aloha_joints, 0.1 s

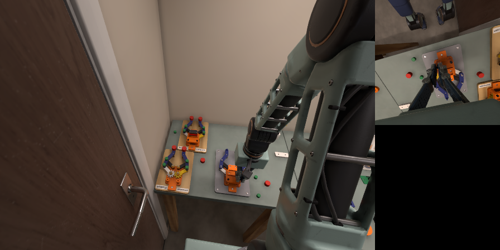R joints 2 26 -1 135 1 18 -3, 362 -13 880, 0 0 -100, 0 100 0, 6. Torso joints 400. Base. Camera -1 146 1536, 68 10 -73, 14 -99 0
[0.029, 0.462, -0.012, 2.362, 0.013, 0.319, -0.051, 0.05, 0.400, 0.000, 0.000, 0.000]

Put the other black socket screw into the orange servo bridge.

[0.029, 0.471, -0.011, 2.362, 0.014, 0.310, -0.051, 0.00, 0.400, 0.000, 0.000, 0.000]
